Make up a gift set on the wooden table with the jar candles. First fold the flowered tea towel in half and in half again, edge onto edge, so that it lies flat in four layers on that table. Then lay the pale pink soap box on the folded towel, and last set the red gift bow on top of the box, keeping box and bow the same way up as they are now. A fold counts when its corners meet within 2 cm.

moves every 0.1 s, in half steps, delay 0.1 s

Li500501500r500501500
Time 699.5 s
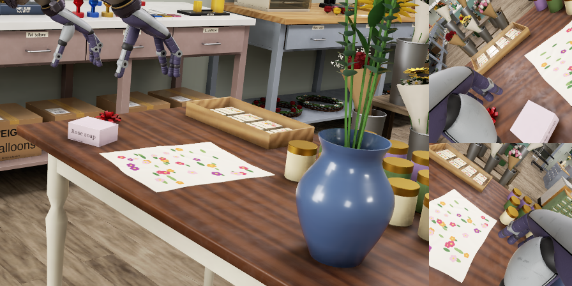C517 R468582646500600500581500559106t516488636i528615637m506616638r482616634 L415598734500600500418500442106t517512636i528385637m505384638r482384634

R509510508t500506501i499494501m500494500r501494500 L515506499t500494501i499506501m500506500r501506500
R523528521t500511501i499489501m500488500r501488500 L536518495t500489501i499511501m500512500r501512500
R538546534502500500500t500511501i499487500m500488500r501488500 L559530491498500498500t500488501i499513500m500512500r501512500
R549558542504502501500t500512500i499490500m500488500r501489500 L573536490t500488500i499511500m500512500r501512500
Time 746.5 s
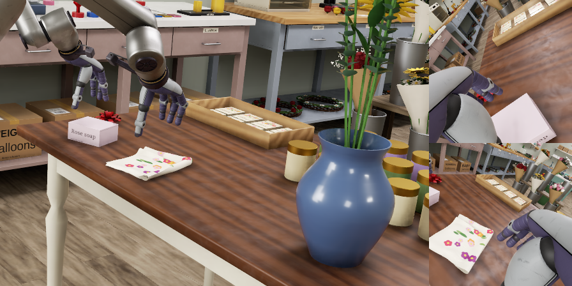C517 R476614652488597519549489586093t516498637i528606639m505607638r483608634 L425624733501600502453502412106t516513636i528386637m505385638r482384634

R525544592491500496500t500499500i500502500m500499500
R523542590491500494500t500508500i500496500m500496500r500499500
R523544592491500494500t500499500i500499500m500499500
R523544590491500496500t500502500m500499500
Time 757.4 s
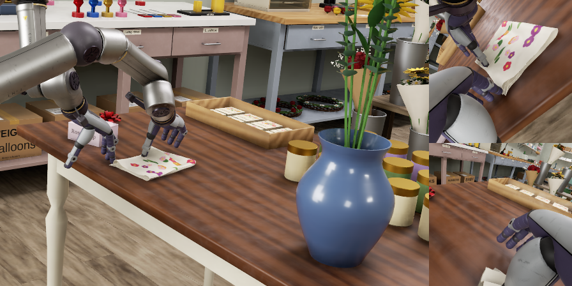C517 R474648722476592532550483585089t516499637i527604638m506605638r483605634 L435651683484598514426498433106t516513636i528384637m506385638r482384634

R500476502502500500500t498502500 L498490502
R500470500t501498500 L498482502
R500470500t502497500 L495474503i500499500
R500478500 L493470507
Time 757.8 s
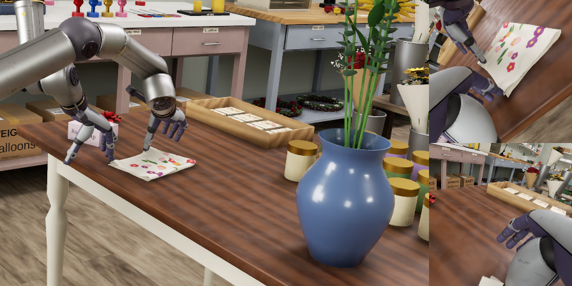C517 R474643723476591533550483585088t515500637i527604638m506605638r483605634 L434647684484598513426497433106t516513636i528387638m506385638r482384634

R500486500 L493478505
hold
L500500500i500499500
hold
R502498498 L500496502
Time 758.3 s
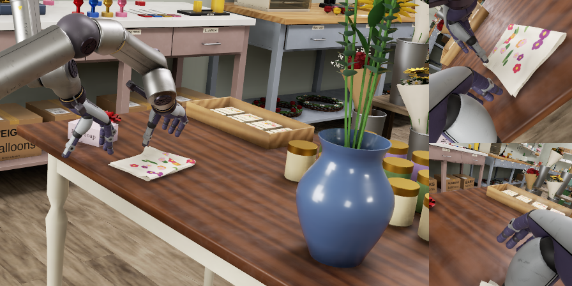C517 R474641723476591533550483585090t516498637i527604638m506605638r483605634 L433645684484598513426497433106t516513636i528386637m506385638r482384634

R505480487 L498476510
R507458473 L494452521
R507442454 L491430537500498500500
R508436438498500500500 L488422551498496498500
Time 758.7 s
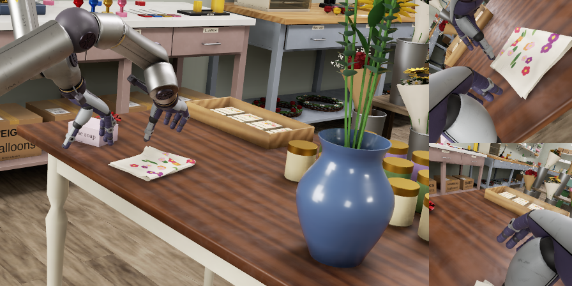C517 R475635719476591533550483585090t516498637i527604638m505605638r483605634 L433638688484598513426497433106t516513636i528385637m505385638r482384634

R503442421498500498500 L484432570497490493500
R497454410498500498500 L482454592496482491500
R494464403496500497500 L484476605494478489500
R490470402496500497500 L483492609494474487500
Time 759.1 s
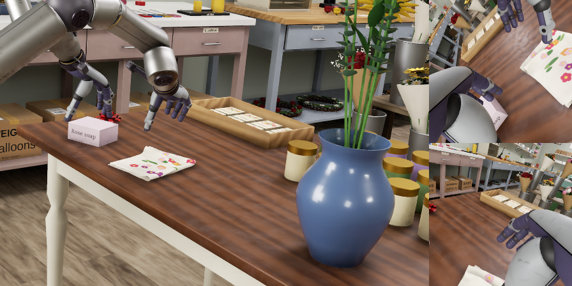C517 R476624701478592533551482584090t516498637i527604638m506605638r483605634 L430625704488599509433498426106t516513636i528385637m505385638r482384634

R491472400496500497500 L483498609495474485500
R491472400496500497500 L486500603495474485500
R490472402496500497500 L488500585496478487500
R491472400496500497500 L491498568498484489500
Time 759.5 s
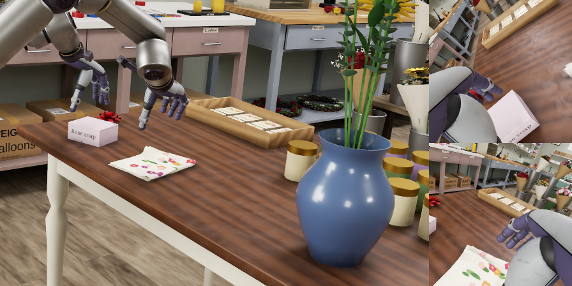C517 R474617680481593531551482584090t516498637i527604638m506605638r483605634 L427624727497600502448501414106t516513636i528385637m505385638r482384634

R491472398496500497500 L495498538
R491472400496500497500 L498500512500498498500
R491472400496500497500
R490472402496500497500
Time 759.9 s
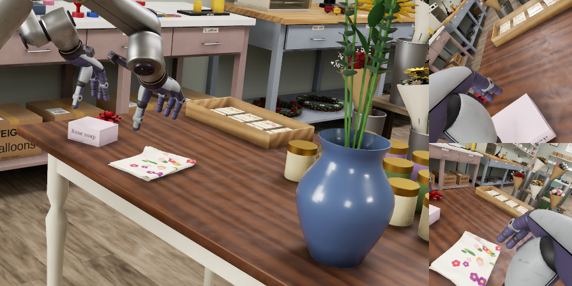C517 R472611658483594530551482584090t516498637i527604638m506605638r483605634 L426624734501600502453502412106t516513636i528385637m506385638r482384634

R492472403496500497500
R491474409496500497500
R493478421
R495484442498500500500
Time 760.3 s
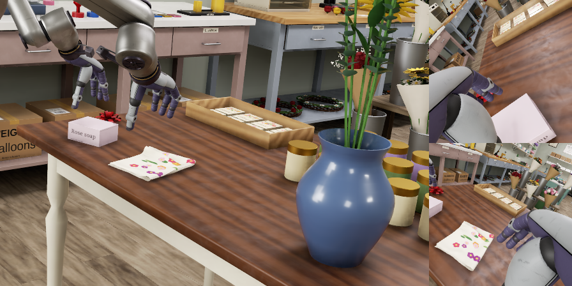C517 R471605637486595528551482584090t516498637i527604638m506605638r483605634 L426624733501600502453502412106t516513636i528385637m505385638r482384634

R498490467
hold
R500500500
hold
L502500498
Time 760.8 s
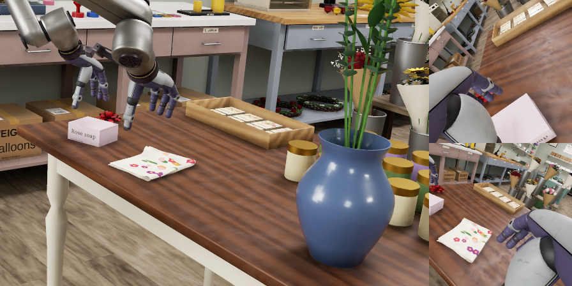C517 R470603631486595528551483585090t516498637i527604638m505605638r483605634 L426624733501600502453502412106t516513636i528385637m506385638r482384634

L519506485498500502500
L536512470495500503500
L553516459495500503500
L560518451493502503500
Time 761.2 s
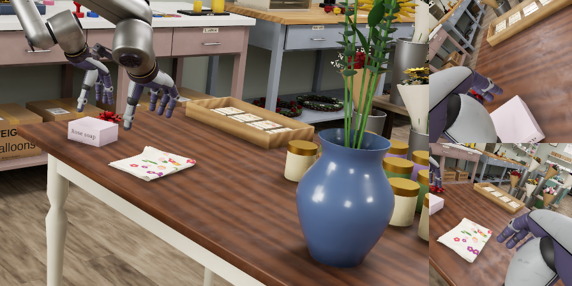C517 R470603631486595528551483585090t516498637i527604638m505605638r483605634 L431626729500600500453500412106t516513636i528385637m506385638r482384634

L568522444493502505500
L568522444493502505500
L570524442493502503500
L569522446493502503500
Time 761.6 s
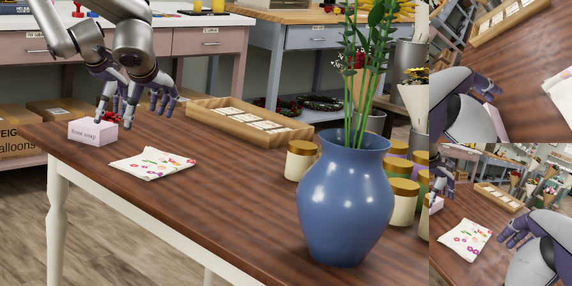C517 R470603631486595528551483585090t516498637i527604638m506605638r483605634 L445631717496600495452493413106t516513636i528385637m505385638r482384634

L569524446493502503500
L563528449493502503500
L555542458493500503500
L542554473496500501500
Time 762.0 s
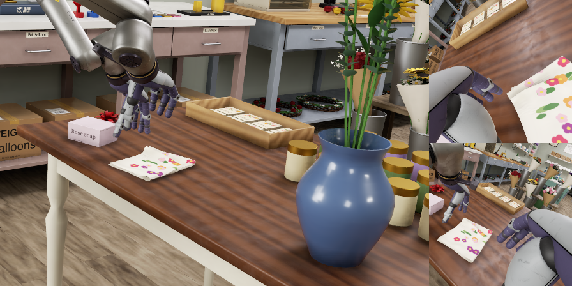C517 R470603631486595528551483585090t516498637i527604638m505605638r483605634 L460637706493599490451488414106t516513636i528385637m505385638r482384634

L524552490
L510538500
L507520507
L506506509
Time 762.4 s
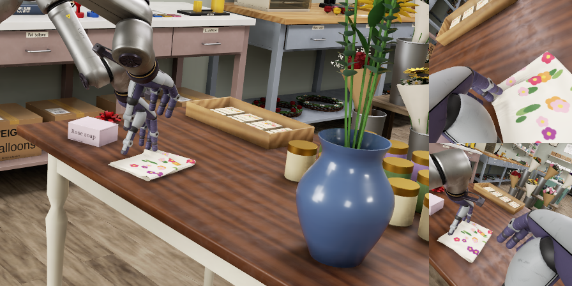C517 R470603631486595528551483585090t516498637i527604638m505605638r483605634 L464647704493599488451486414106t516513636i528385637m506385638r482384634

L506500511
L506500509
L506500509
L506500509
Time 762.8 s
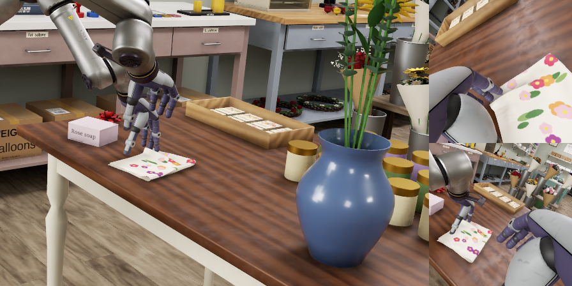C517 R470603631486595528551483585090t516498637i527604638m505605638r483605634 L466647706493599488451486414106t516513636i528385637m506385638r482384634

L505494507
L502486502
L500476500
L500468500
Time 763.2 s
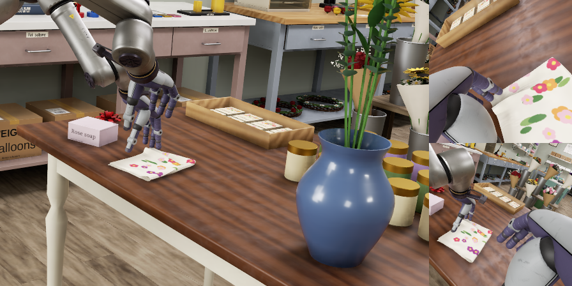C517 R470603631486595528551483585090t516498637i527604638m505605638r483605634 L466645707493599488451486414106t516513636i528385637m505385638r482384634

L502464502
L502466502
L500480502
L500492500
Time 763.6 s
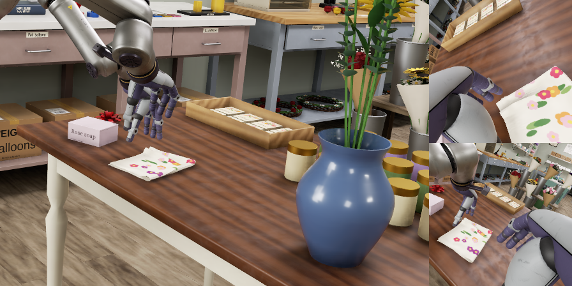C517 R470603631486595528551483585090t516498637i527604638m506605638r483605634 L467637707493599488451487414106t516513636i528385637m506385638r482384634

hold
hold
L496514491
L489528482
L489536482
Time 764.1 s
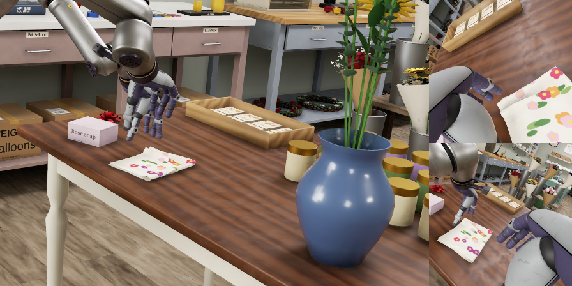C517 R470603631486595528551483585090t516498637i527604638m505605638r483605634 L466639706493599488451486414106t516513636i528385637m506385638r482384634

L494536487
L497532493
L500522500
L503512505
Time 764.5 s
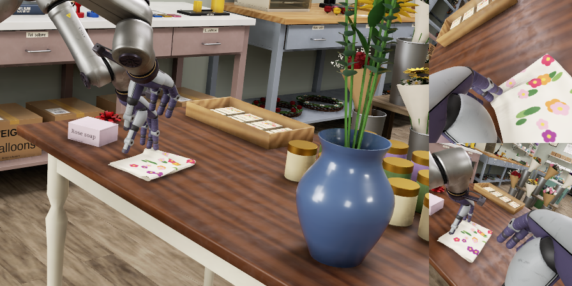C517 R470603631486595528551483585090t516498637i527604638m505605638r483605634 L465646704493599488451487414106t516513636i528385637m505385638r482384634

L507504507
L509500508
L509500508
L507498507
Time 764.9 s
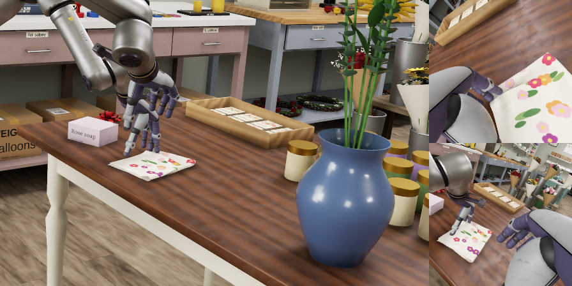C517 R470603632486595528551483585090t516498637i527604638m506605638r483605634 L466647705493599488451486414106t516513636i528385637m506385638r482384634

L506498509
L508500510
L509500508
L503492505
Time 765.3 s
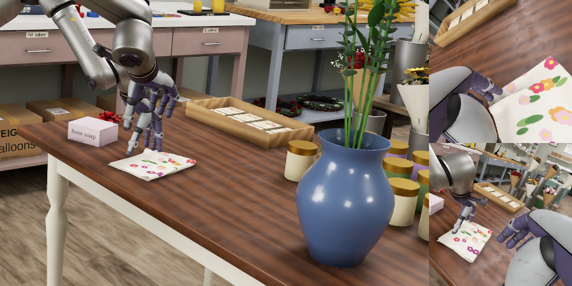C517 R470603632486595528551483585090t516498637i527604638m506605638r483605634 L468647707493599488451486414106t516513636i528385637m506385638r482384634

L500486502
L500476500
L502468498
L500462498
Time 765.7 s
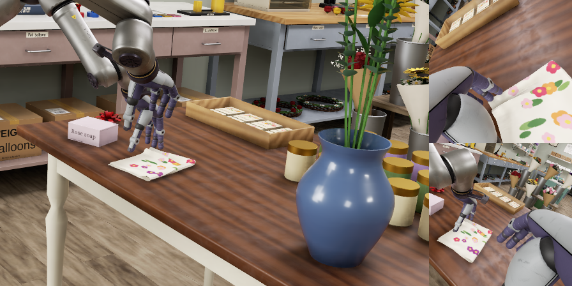C517 R470603631486595528551483585090t516498637i527604638m505605638r483605634 L468644707493599488451486414106t516513636i528385637m505385638r482384634

L500462500
L500476500
L500492500
hold
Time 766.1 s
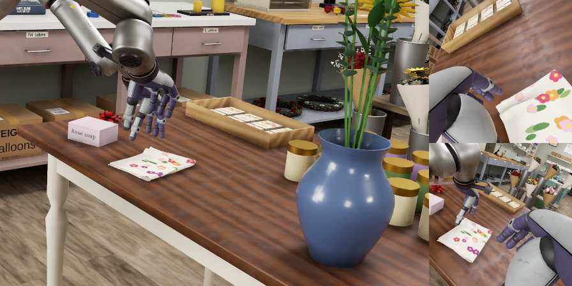C517 R470603631486595528551483585090t516498637i527604638m506605638r483605634 L468637707493599488451487414106t516513636i528385637m505385638r482384634

hold
L484486511
L463470523
L445458534
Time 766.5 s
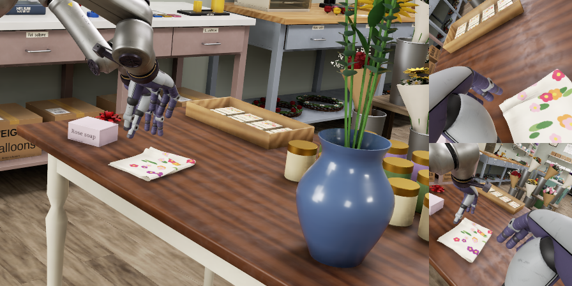C517 R470603632486595528551483585090t516498637i527604638m505605638r483605634 L464634710493599488451487414106t516513636i528385637m506385638r482384634

L436458538502500500500
L428464545504500499500
L424474546507498497500
L419484550509498496500
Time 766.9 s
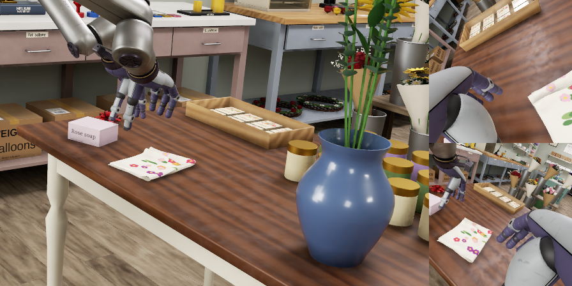C517 R470603631486595528551483585090t516498637i527604638m506605638r483605634 L451627718495599491451489413106t516513636i528385637m506385638r482384634

L420490548509498496500
L421494548509498496500
L424496544509498494500
L436498537509498496500
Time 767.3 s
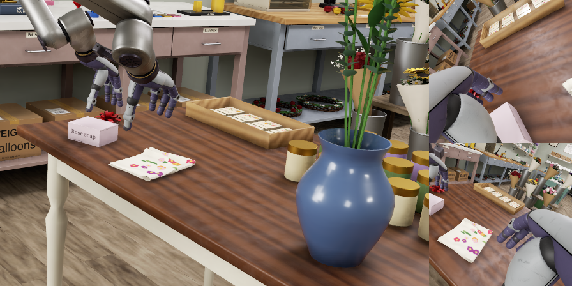C517 R470603631486595528551483585090t516498637i527604638m505605638r483605634 L434625728499600498452497412106t516513636i528385637m505385638r482384634

L452498527507498497500
L474498517
hold
L500500500
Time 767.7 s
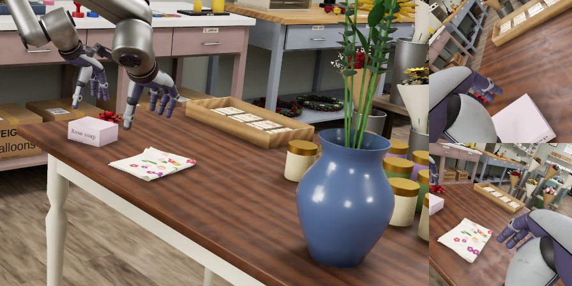C517 R470603631486595528551483585090t516498637i527604638m505605638r483605634 L426624734501600501453502412106t516513636i528385637m505385638r482384634

hold
L502504500
L506518509
L510534520
L513546527
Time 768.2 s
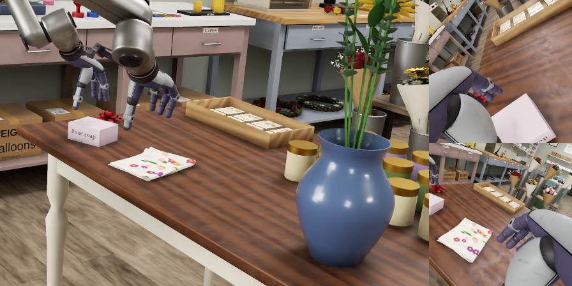C517 R470603631486595528551483585090t516498637i527604638m505605638r483605634 L426626734501600501453502412106t516513636i528385637m506385638r482384634

L514550525
L511554518
L508556512
L503552507
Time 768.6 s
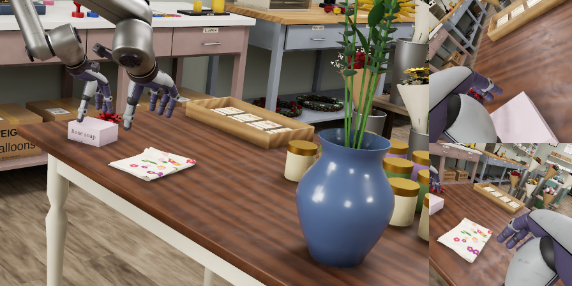C517 R470603631486595528551483585090t516498637i527604638m506605638r483605634 L429636739501600501453501412106t516513636i528385637m505385638r482384634

L500542502
L500524500
hold
hold
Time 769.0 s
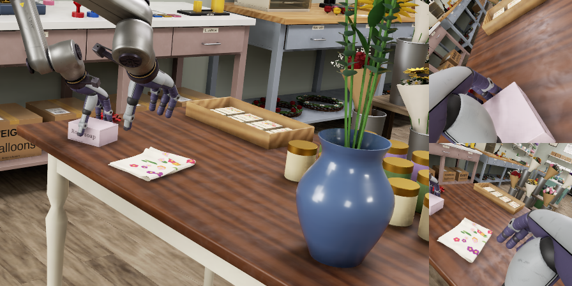C517 R470604632486595528551483585090t516498637i527604638m505605638r483605634 L429646740501600501453501412106t516513636i528385637m505385638r482384634

hold
L500500500t500495501i499505501m500505500r501506500
Lt500489501i499511501m500511500r501511500
Lt500488501i499513500m500512500r501512500
Lt500488500i499511500m500512500r501511500
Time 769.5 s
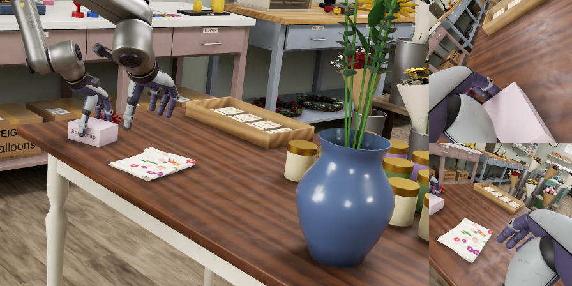C517 R470603631486595528551483585090t516498637i527604638m505605638r483605634 L429646740501600501453502412092t517503637i527395638m506394638r483394634

Lt500492500i500498500m500506500r500505500
Lt500496501i500499501m500498500
Lt500491502i500503501m500499500
Lt499487502i500507501m500501500
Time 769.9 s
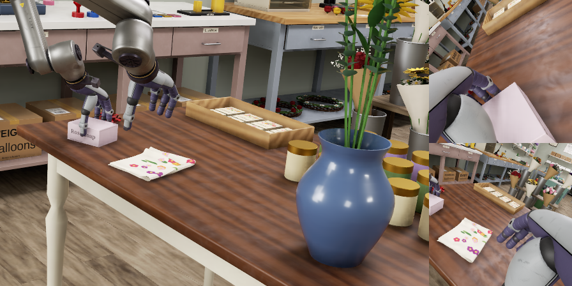C517 R470603631486595528551483585090t516498637i527604638m505605638r483605634 L429646740501600501453502412089t517501637i527395639m505396638r484397634

hold
Li500507501m500503500
Lr500503500
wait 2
L500480500
L500456498
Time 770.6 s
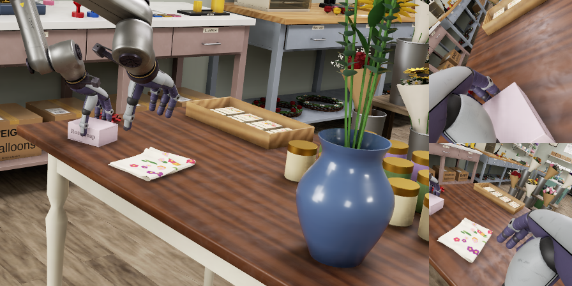C517 R470603632486595528551483585090t516498637i527604638m505605638r483605634 L429645740501600501453501412087t516499638i527396639m505396638r484397634

L507434493
L516426483
L533434464500502500500
L551452447502504500500
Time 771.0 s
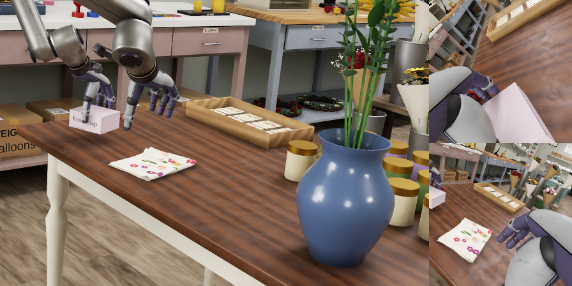C517 R470603632486595528551483585090t516498637i527604638m505605638r483605634 L432632738501600501453502412087t516500638i527396639m506397638r484397634

L563478437
L564494433500504500500t501488501
L566502431
L566502431500504500500
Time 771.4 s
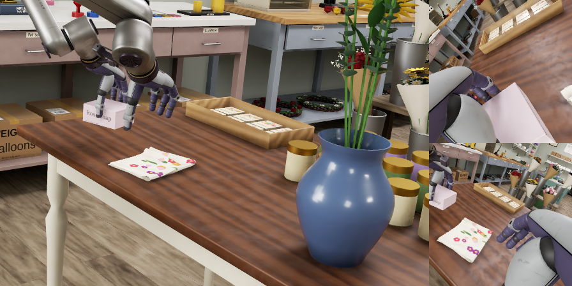C517 R470603632486595528551483585090t516498637i527604638m506605638r483605634 L445628724501600502450502413087t517500638i527396639m506397638r484397634

L566502431500504500500
L566502431500504500500
L566502431500504500500
L566506431500504498500
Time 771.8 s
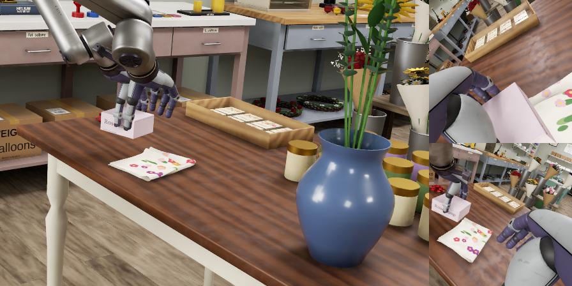C517 R470603632486595528551483585090t516498637i527604638m505605638r483605634 L458628711500600502448502414087t517500638i527396639m505397638r484397634

L561520436500504498500
L553538445
L538552461500502500500
L520556479
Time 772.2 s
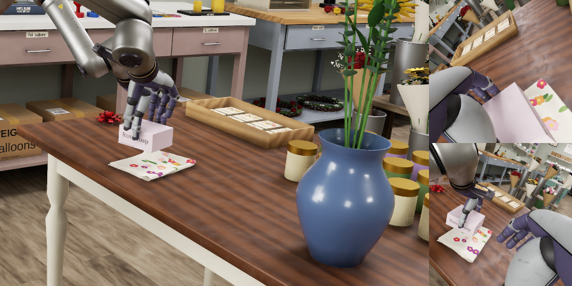C517 R470603631486595528551483585090t516498637i527604638m505605638r483605634 L471633697501600502446502416087t517500638i527396639m506397638r484397634

L508548491
L502532498
L500516500
hold
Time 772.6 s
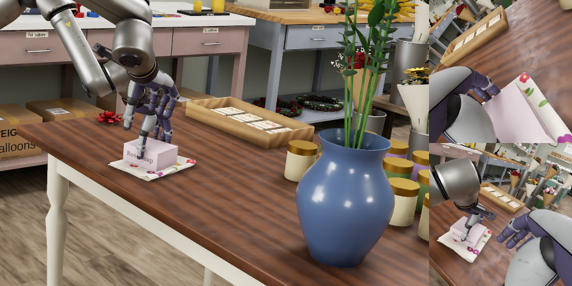C517 R470603631486595528551483585090t516498637i527604638m506605638r483605634 L474644694501600502446502416087t517500638i527396639m505397638r484397634

hold
hold
L500500502t500494500i500503500m500501500r500502500
Lt499500500i500499500m500499500r500499500
L500500500t500501500
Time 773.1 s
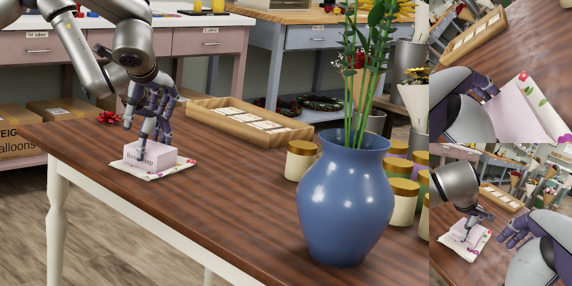C517 R470603632486595528551483585090t516498637i527604638m506605638r483605634 L474644694501600502446502416088t517501637i527396638m505397638r484397634

Lt500501500i500498500m500498500r500498500
Lt500502500i500498500m500497500r500497500
Li500497500m500496500r500496500
Lt500508499i501494500m500490500r499489500
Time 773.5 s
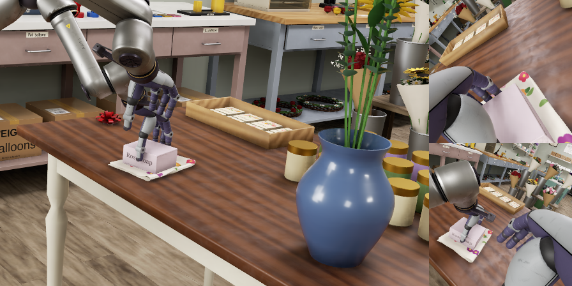C517 R470603632486595528551483585090t516498637i527604638m506605638r483605634 L474644694501600502446502416094t517503637i528393638m506393638r483394634

Lt500508499i501494499m500491500
Lt500507499i501495499
hold
hold
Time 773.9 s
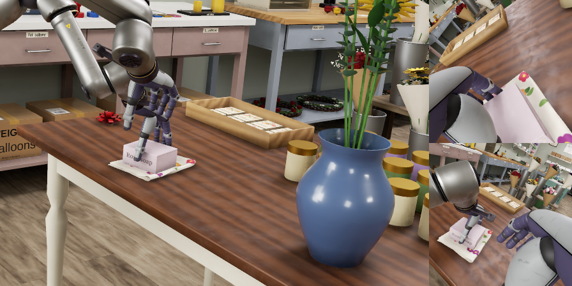C517 R470603631486595528551483585090t516498637i527604638m506605638r483605634 L474644694501600502446502416106t517513636i528386637m505385638r482384634

Lt500501500i500499500
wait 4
L500488500
L500468500
L497444506
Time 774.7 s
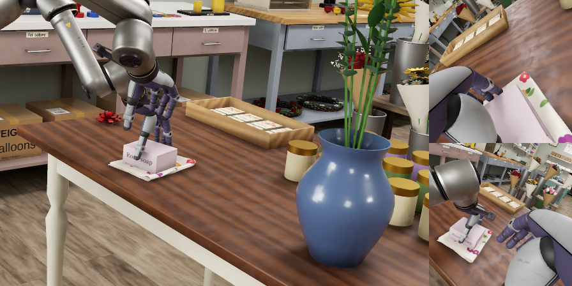C517 R470603631486595528551483585090t516498637i527604638m505605638r483605634 L474641694501600502446502416106t517513636i528385637m505385638r482384634

L491426517
L478430539
L463460566
L451486584500498500500
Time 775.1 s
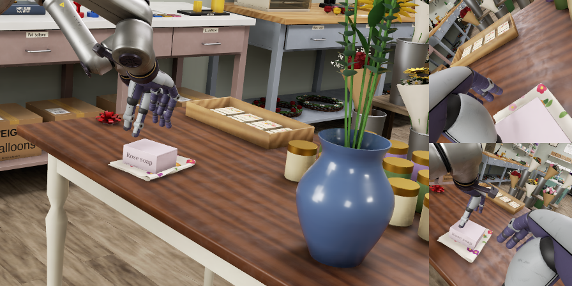C517 R470603631486595528551483585090t516498637i527604638m506605638r483605634 L469628703501600502446502416106t517513636i528385637m506385638r482384634

L448500590
L448506590
L450508590500498502500
L450506592
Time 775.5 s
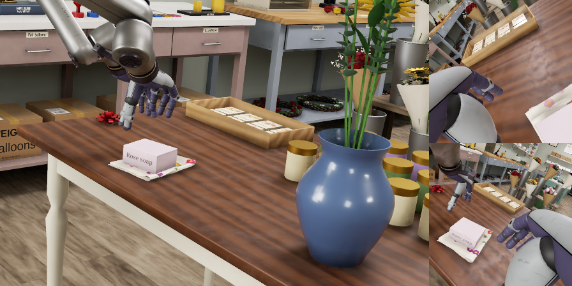C517 R470603631486595528551483585090t516498637i527604638m505605638r483605634 L458629722501600501447502415106t517513636i528385637m505385638r482384634

L448506592500498500500
L448506590500498500500
L448508592500496500500
L448508590
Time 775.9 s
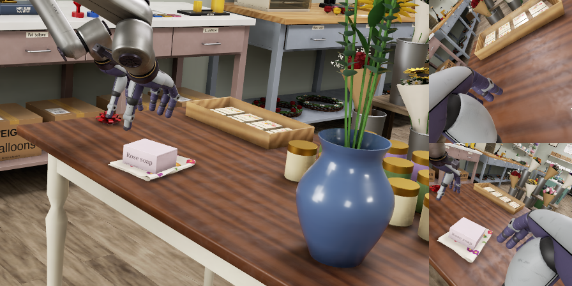C517 R470603631486595528551483585090t516498637i527604638m505605638r483605634 L446630742501600501448501414106t517513636i528385637m505385638r482384634

L450506588500498500500
L448506592
L450506590500498500500
L448506592
